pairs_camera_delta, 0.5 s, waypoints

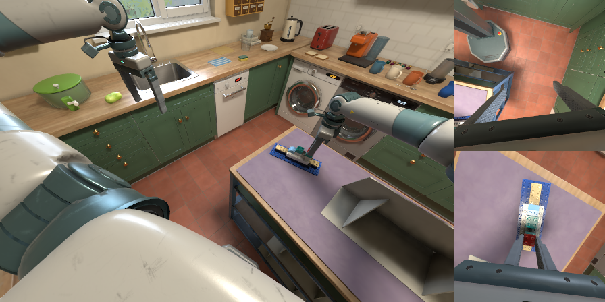R 408 -2 728, 0 63 78, 55 -65 53, 31. L -289 -178 568, 0 63 77, -86 -39 32, 128. Base. Camera 1532, 0 -63 -78

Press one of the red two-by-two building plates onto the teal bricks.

R: position x=+0 y=+10 z=+12 rotation rx=-0.1 ry=+0.0 rz=+0.0 grip=-29 | L: position x=+1 y=+0 z=+0 rotation rx=+0.1 ry=+0.0 rz=+0.0 | base forward=+0 left=+0 turn_left=+0.0
